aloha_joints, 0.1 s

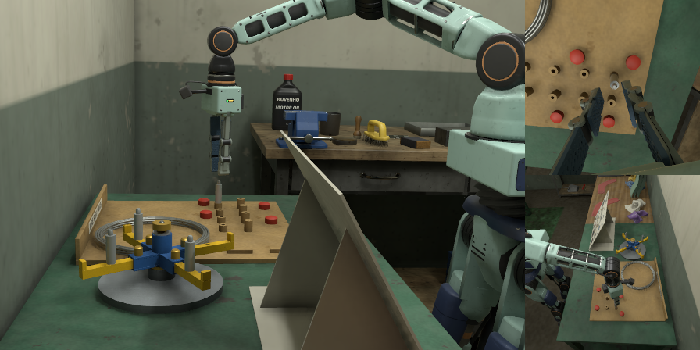R joints 55 65 53 73 -52 67 -21, 572 -280 968, 0 0 -100, 38 -92 0, 31. Torso joints 455. Base. Camera 640 1147 1249, -12 -97 -21, -99 11 4
[0.968, 1.128, 0.930, 1.276, -0.906, 1.170, -0.372, 0.22, 0.455, 0.000, 0.000, 0.000]

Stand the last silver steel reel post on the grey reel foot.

[0.970, 1.138, 0.923, 1.270, -0.909, 1.162, -0.381, 0.21, 0.455, 0.000, 0.000, 0.000]
